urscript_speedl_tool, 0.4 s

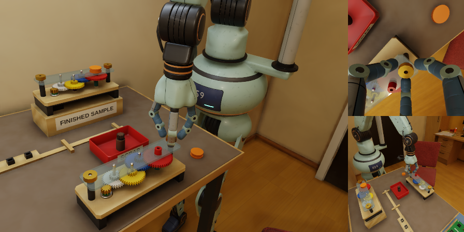R 28 344 540, 1 100 0, 85 -1 -52, 30, tips 0 -23 146, 20 12 147, -20 11 147. Base. Camera 452, 5 48 88, 100 -10 0

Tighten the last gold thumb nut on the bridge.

speedl(in_tool([0.000, -0.001, -0.003, 0.00, 0.00, -2.18]), a=5)
rq_move(201)
set_thumb([0.000, 0.000, 0.000])
set_index([0.000, 0.000, 0.000])
set_middle([0.000, 0.000, 0.000])
set_base([0.000, 0.000, 0.000])
